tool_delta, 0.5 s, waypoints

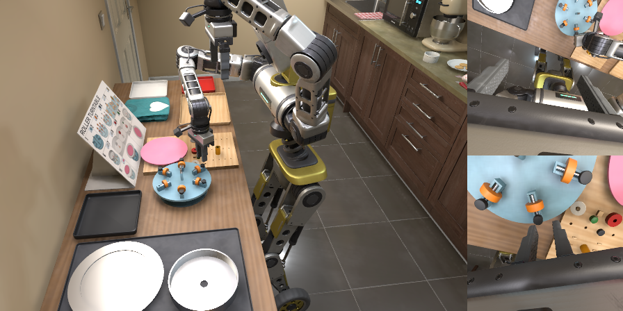R -120 810 1066, 0 100 0, -60 0 80, 24. L -38 373 894, 0 100 0, -27 0 96, 110. Base. Camera 921, 0 60 80, 100 0 0

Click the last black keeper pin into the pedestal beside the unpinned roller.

R424611511500500500500 L500501500500500500500 B500500500
